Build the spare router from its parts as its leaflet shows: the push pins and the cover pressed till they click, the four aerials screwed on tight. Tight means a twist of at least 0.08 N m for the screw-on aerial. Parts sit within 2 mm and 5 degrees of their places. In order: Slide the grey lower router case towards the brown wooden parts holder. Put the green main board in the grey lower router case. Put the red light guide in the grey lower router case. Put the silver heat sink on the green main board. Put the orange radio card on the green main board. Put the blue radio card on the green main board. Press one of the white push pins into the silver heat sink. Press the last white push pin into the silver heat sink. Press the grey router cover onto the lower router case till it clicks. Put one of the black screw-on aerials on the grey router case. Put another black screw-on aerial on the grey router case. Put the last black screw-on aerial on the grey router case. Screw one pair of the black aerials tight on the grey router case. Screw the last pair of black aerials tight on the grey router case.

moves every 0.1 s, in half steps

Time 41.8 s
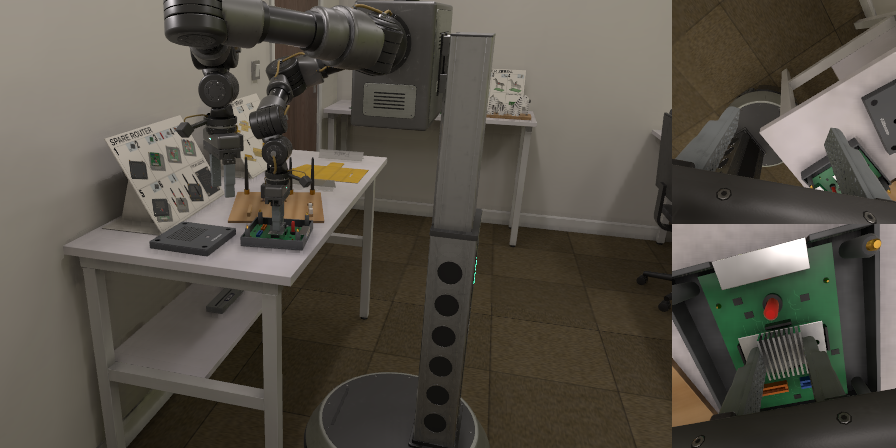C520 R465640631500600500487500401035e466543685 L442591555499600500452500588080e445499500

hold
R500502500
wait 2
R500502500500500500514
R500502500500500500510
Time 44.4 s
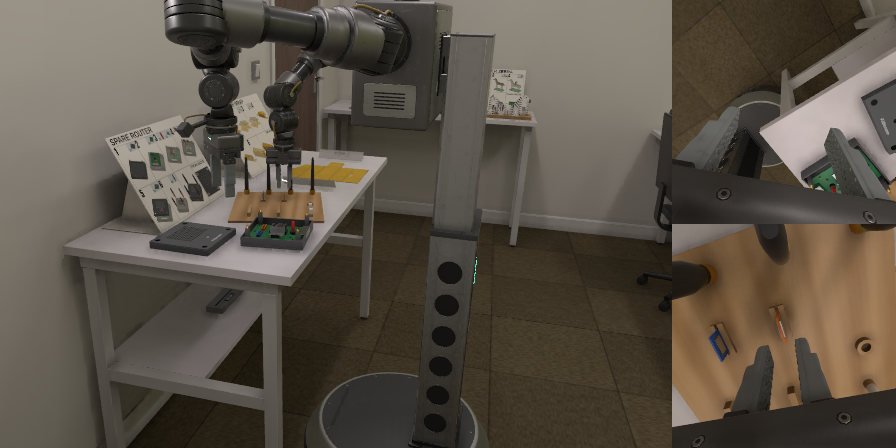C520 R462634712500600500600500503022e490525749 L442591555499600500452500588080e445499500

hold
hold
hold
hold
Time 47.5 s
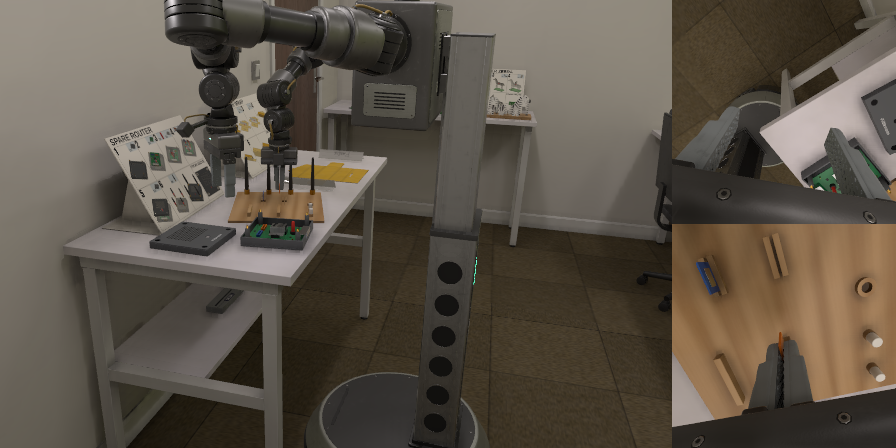C520 R459631691500600501600500501003e480526736 L442591555499600500452500588080e445499500

R484500359500510500500e434518385
R486500358500510500500e440516378
R486498359498510501500e451512382
R486500358498510501500e460518377
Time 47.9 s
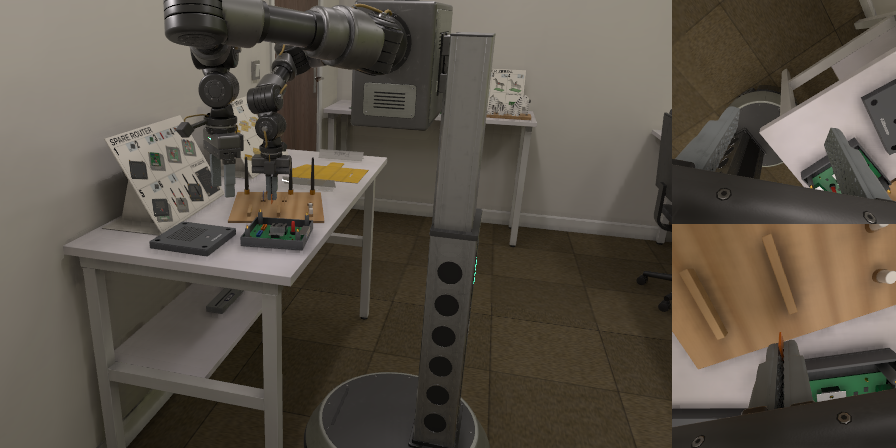C520 R456631663500600500600500494003e468529713 L442591555499600500452500588080e445499500

R484504363500510500500
R487512388500508500500
R492518419500506500500
R496514460
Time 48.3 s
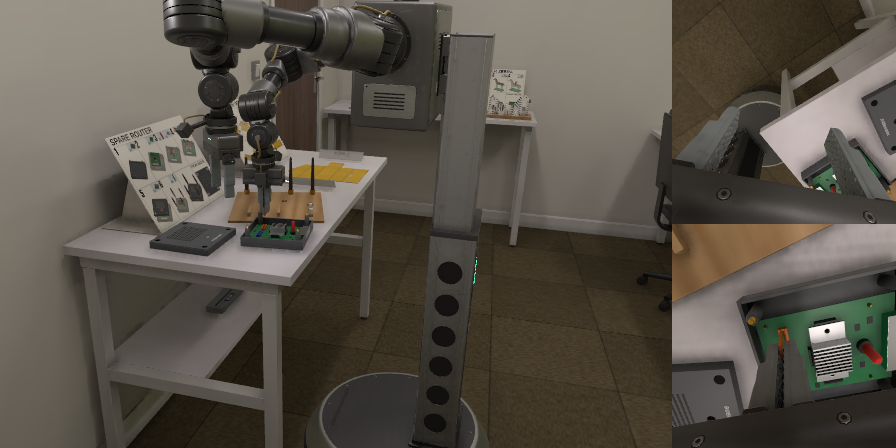C520 R454633640501600500599499488003e464534692 L442591555499600500452500588080e445499500

R498508487
hold
R499500503
hold
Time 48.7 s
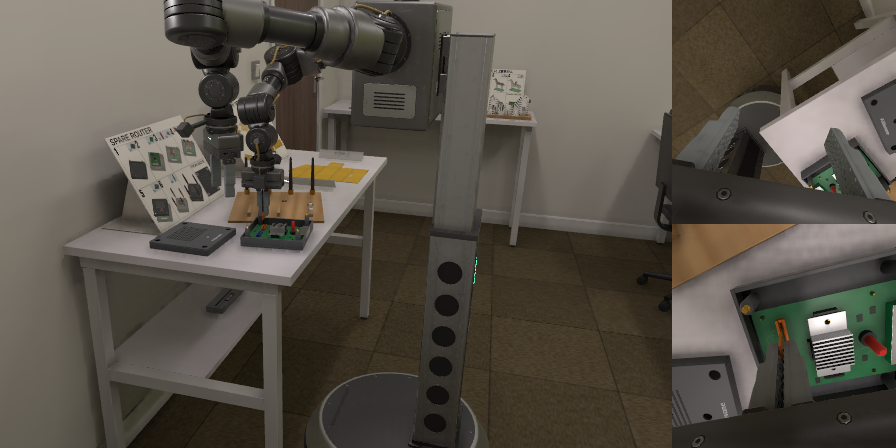C520 R454634639500600500599500488003e464534690 L442591555499600500452500588080e445499500

R500504500
R500512500
R501520502
R501522502
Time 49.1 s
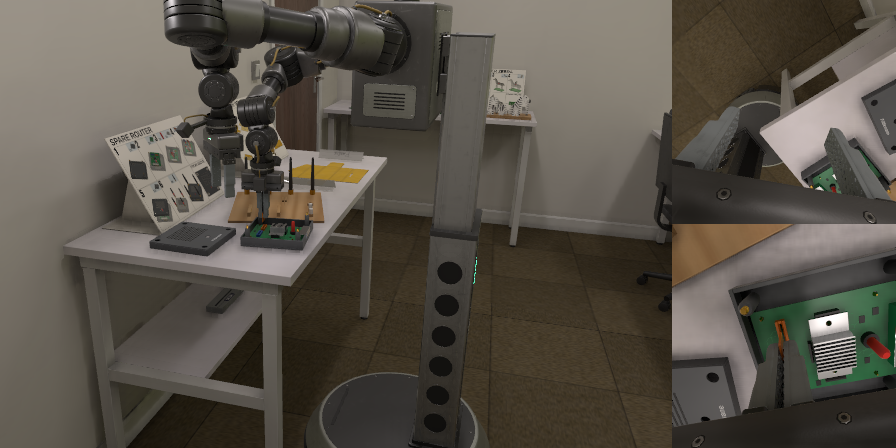C520 R454636639500600500599500488003e464536690 L442591555499600500452500588080e445499500

R500520500
R500514500
R500514500
R500518500
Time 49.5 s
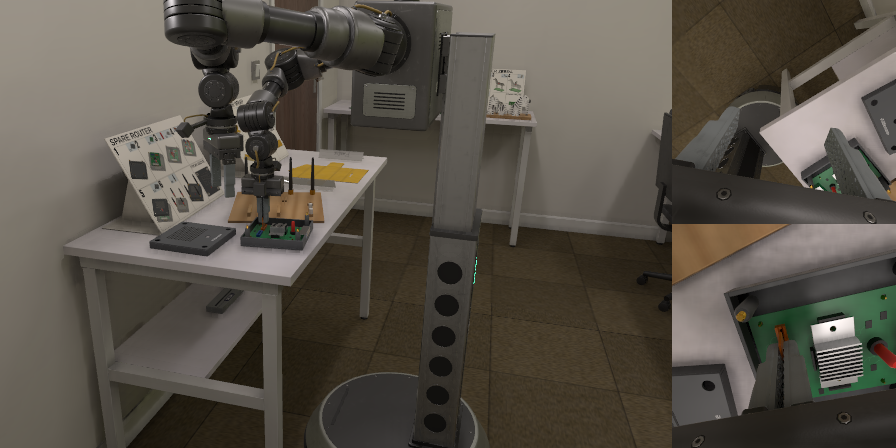C520 R453639639500600500599500488003e465538689 L442591555499600500452500588080e445499500

R500518500
hold
hold
hold
R503500501500500500515
